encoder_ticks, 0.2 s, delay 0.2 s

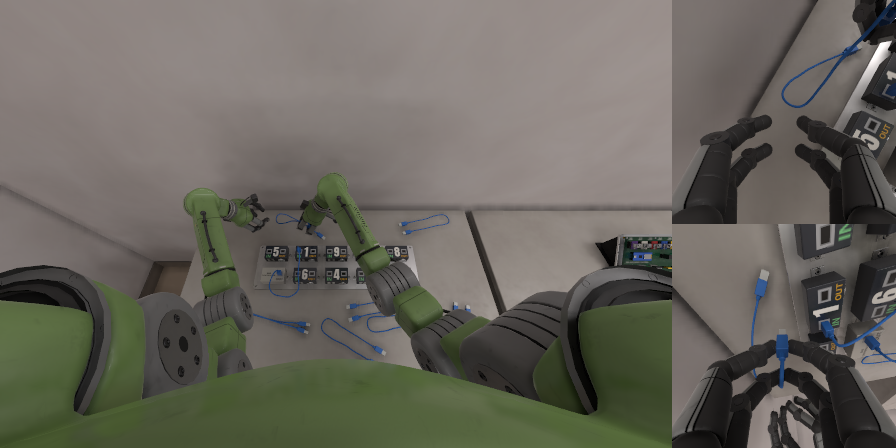R joints -26 6 36 58 55 -105 -106, 504 115 121, 2 43 -90, -97 21 8, 6, tips 19 -12 145, 18 10 146, -18 5 145, -18 -4 145. L joints 24 -16 57 57 58 -104 35, 538 285 126, 37 -31 -88, -86 -47 -19, 27, tips 19 21 147, 18 -22 147, -18 -21 147, -18 21 147. Torso joints 816. Base. Head 0 60. Camera 99 1 845, 49 0 -87, 0 -100 0
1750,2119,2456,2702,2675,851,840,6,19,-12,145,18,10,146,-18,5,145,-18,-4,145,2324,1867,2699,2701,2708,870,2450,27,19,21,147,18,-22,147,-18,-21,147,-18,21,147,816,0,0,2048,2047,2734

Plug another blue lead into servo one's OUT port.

1711,2008,2487,2795,2656,802,757,0,19,15,129,18,-30,117,-18,-33,116,-18,34,115,2324,1865,2700,2702,2708,870,2450,27,19,21,147,18,-22,147,-18,-21,147,-18,21,147,816,0,0,2048,2046,2734
